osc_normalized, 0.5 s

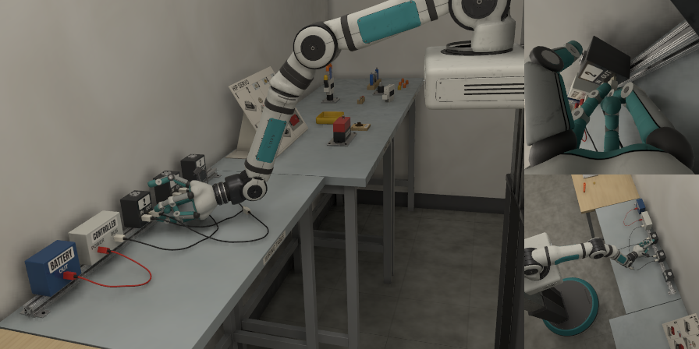R 827 66 54, 90 39 -17, -30 31 -90, 58, tips 0 -74 147, -13 4 122, 5 15 149, 13 -17 92, -5 -7 146. Base. Camera 179 1300 610, 27 -91 -33, -96 -26 -7

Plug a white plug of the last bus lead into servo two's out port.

[0.002, -0.002, 0.001, 0.010, 0.097, 0.007, 0.45, 0.000, 0.000, 0.000, 0.000, 0.000, 0.000, 0.000, 0.000, 0.000, 0.000, 0.000, 0.000, 0.000, 0.000, 0.000, 0.000, 0.000, 0.000]
